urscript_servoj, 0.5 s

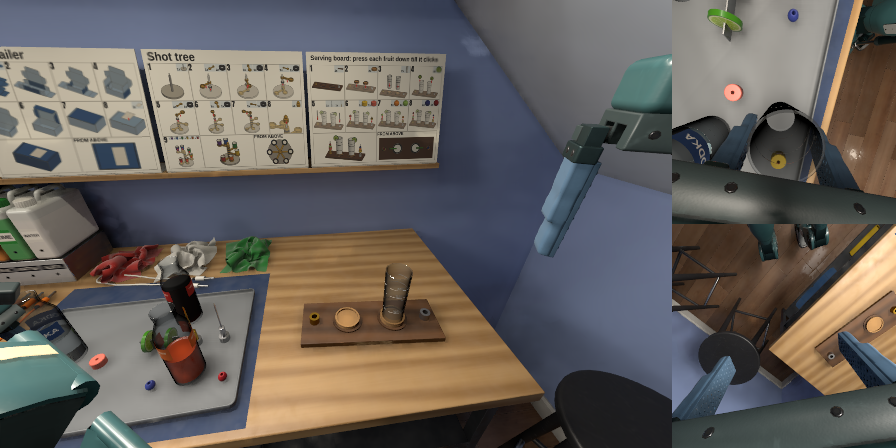R joints 120 29 -71 100 -55 115 -97, 337 -101 406, 0 0 -100, 0 100 0, 110. L joints 91 137 -93 103 104 -88 88, 103 597 111, 14 -21 -97, -84 -55 0, 56. Torso joints 436. Base. Head 26 29. Camera 111 40 511, 79 38 -48, 43 -90 0
servoj([2.0920, 0.5104, -1.2436, 1.7433, -0.9641, 2.0097, -1.6894]) # right
rq_move(0) # right
servoj([1.5907, 2.3908, -1.6300, 1.7891, 1.8067, -1.5336, 1.5395]) # left
rq_move(124) # left
set_torso([0.436])
set_base([0.000, 0.000, 0.0000])
set_head([0.4497, 0.4992])

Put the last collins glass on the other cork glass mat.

servoj([2.0925, 0.5102, -1.2434, 1.7423, -0.9639, 2.0103, -1.6897]) # right
servoj([1.5809, 2.3918, -1.5488, 1.7940, 1.8298, -1.6016, 1.5605]) # left
rq_move(149) # left
set_base([0.000, 0.000, 0.0001])
